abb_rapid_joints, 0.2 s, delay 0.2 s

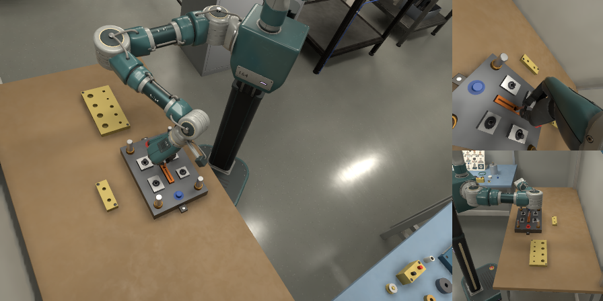R joints 87 40 -99 118 64 -104 113, 455 -134 97, -26 -5 -96, 74 -65 -17, 0, tips 16 33 125, 17 50 125, 6 45 63, -10 43 56, -22 41 51. Torso joints 734. Base. Camera 934 80 980, -58 -4 -81, -37 91 21
MoveAbsJ [87.3,40.3,-99.4,117.6,63.5,-103.6,113.3], vmax, fine, tool0;
g_MoveTo 0.0;
Set_thumb [16.0,32.9,124.6];
Set_index [16.7,50.4,125.2];
Set_middle [6.3,45.0,62.9];
Set_ring [-10.0,42.6,56.0];
Set_little [-21.8,41.3,50.7];
Set_torso [734.3];
Set_base [0.0,0.0,0.0];

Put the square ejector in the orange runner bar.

MoveAbsJ [86.7,40.1,-99.5,116.8,63.4,-103.2,113.3], vmax, fine, tool0;
Set_thumb [18.8,49.0,119.5];
Set_index [17.8,42.4,122.3];
Set_middle [6.3,44.5,63.2];
Set_ring [-10.1,42.8,55.9];
Set_little [-21.4,41.4,50.6];
